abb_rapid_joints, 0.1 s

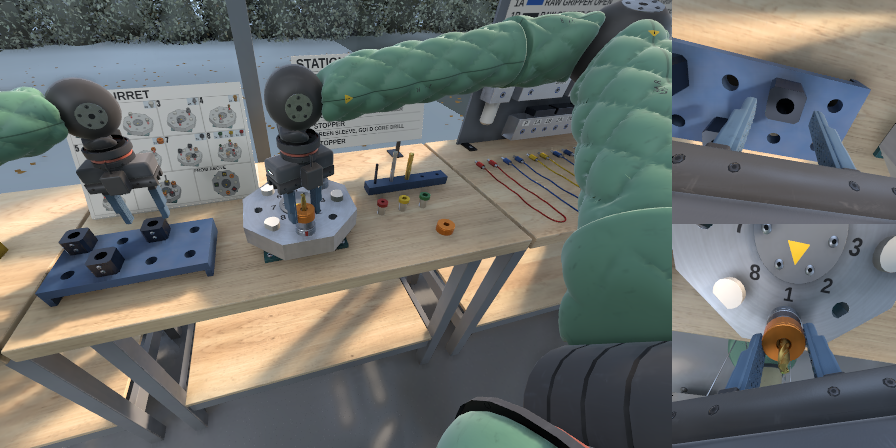R joints 116 50 -105 133 -76 82 -114, 547 -155 124, 0 1 -100, 23 -97 -1, 42. L joints 98 44 -91 114 97 -91 61, 698 135 102, 0 0 -100, -16 -99 0, 58. Torso joints 489. Base. Camera 138 -35 457, 69 -31 -65, -41 -91 0
T_ROB_R: MoveAbsJ [115.6,50.5,-105.4,132.9,-75.5,82.2,-114.0], vmax, fine, tool0;
T_ROB_R: g_MoveTo 41.6;
T_ROB_L: MoveAbsJ [97.9,44.0,-90.9,113.6,96.7,-91.5,60.5], vmax, fine, tool0;
T_ROB_L: g_MoveTo 57.8;
Set_torso [489.3];
Set_base [0.0,0.0,0.0];

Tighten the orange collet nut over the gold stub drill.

T_ROB_R: MoveAbsJ [117.3,50.2,-107.4,133.1,-75.3,81.0,-86.8], vmax, fine, tool0;
T_ROB_R: g_MoveTo 31.6;
T_ROB_L: MoveAbsJ [97.8,44.0,-91.0,113.6,96.6,-91.4,60.5], vmax, fine, tool0;
Set_torso [490.2];
Set_base [0.0,-0.1,0.0];
